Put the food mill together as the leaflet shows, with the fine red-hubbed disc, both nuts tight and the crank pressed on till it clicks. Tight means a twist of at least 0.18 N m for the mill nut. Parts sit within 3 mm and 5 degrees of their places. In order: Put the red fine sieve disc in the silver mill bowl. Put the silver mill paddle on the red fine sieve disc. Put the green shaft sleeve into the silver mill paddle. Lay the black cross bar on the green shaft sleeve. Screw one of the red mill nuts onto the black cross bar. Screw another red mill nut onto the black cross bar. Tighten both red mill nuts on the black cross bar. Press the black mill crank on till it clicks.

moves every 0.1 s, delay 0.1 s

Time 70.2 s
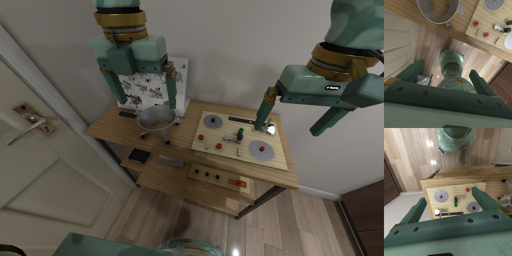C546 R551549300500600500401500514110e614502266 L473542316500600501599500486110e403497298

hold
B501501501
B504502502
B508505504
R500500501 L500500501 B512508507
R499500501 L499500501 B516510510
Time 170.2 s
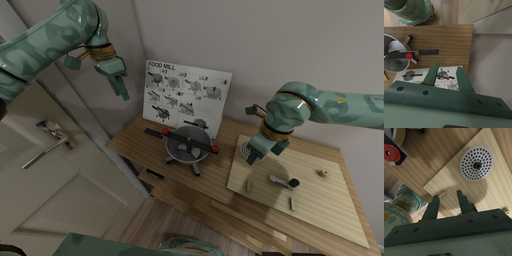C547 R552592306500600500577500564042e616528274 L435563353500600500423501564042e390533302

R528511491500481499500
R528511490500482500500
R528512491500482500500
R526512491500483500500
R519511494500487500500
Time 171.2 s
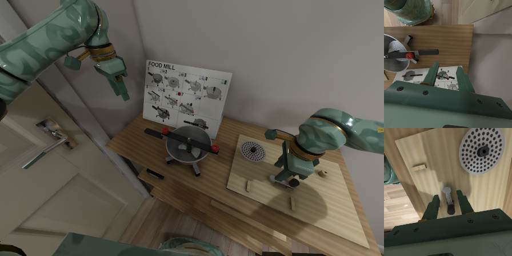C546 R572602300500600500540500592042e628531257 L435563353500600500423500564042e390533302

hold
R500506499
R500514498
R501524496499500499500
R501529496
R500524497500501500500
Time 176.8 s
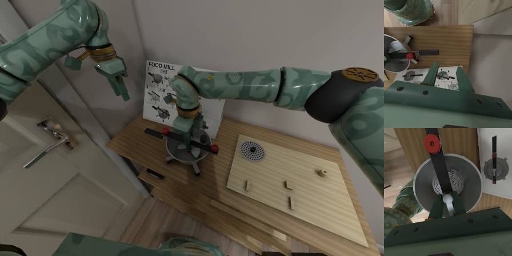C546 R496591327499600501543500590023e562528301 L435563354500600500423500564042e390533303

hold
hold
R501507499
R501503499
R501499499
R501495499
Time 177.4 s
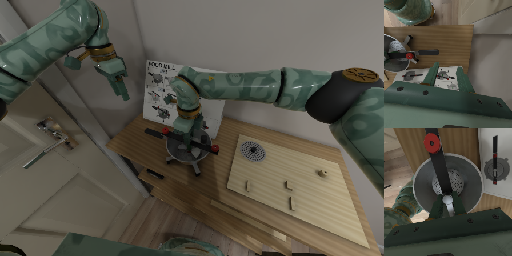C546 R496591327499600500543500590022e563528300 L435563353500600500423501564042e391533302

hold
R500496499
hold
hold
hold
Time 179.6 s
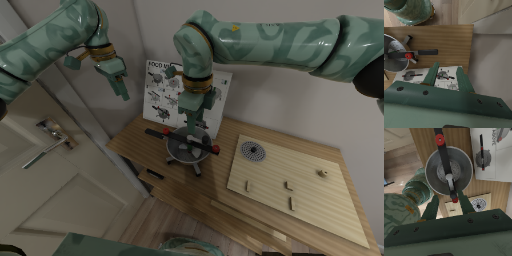C547 R504566319500600500543500590045e570513296 L435563353500600500423501564042e391533302

R534493466499500500500
R526495473
R517497482
R508499491
R503500497
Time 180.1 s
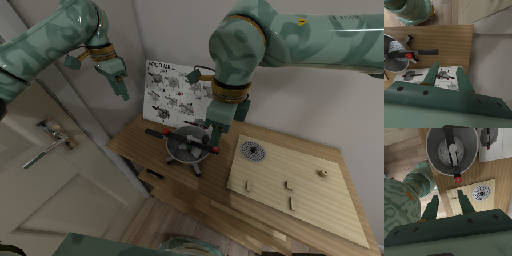C546 R517563306499600500543500590045e587510291 L435563353500600500423501564042e391533302

hold
hold
hold
hold
hold
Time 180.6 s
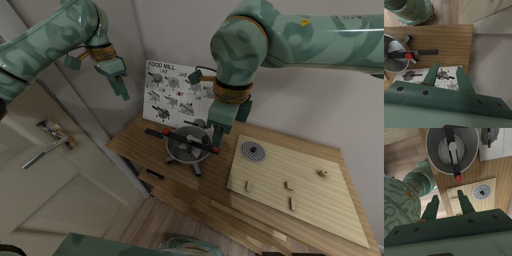C547 R517563306500600500543500590045e587510290 L435563353500600500423500564042e391533302

hold
hold
hold
hold
hold
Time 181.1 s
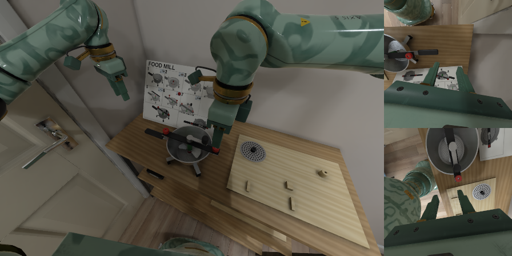C547 R517563306500600500543500590045e587510290 L435563353500600500423500564042e391533302

done
